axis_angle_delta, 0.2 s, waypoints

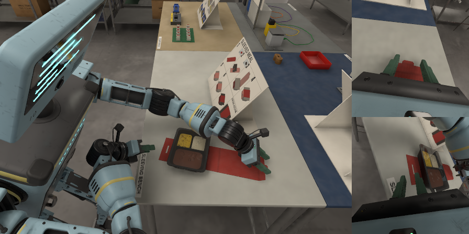R 357 129 910, 62 56 -55, 71 -10 70, 24. L 811 113 896, 76 -11 -64, -14 -99 0, 55. Base. Camera 499 -370 1593, -5 71 -70, 100 9 1

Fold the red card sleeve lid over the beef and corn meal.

right position: 0.0 0.0 0.0; gripper: 2.3
left position: 0.3 0.1 -0.7; gripper: 4.9
base: 0.0 0.0 0.0
